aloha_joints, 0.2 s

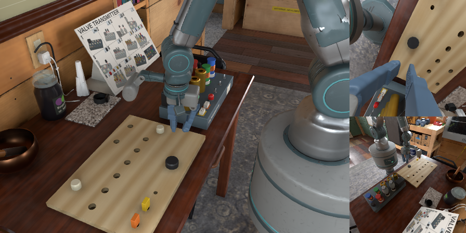R joints -23 23 135 -22 21 108, 397 116 131, 9 -11 -99, 90 44 3, 19. Torso joints 184. Camera -32 694 696, 48 -64 -59, -80 -60 0
[-0.393, 0.408, 2.358, -0.391, 0.360, 1.880, 0.21, 0.184]

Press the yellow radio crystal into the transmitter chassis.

[-0.572, 0.468, 2.299, -0.387, 0.406, 2.122, 0.21, 0.184]
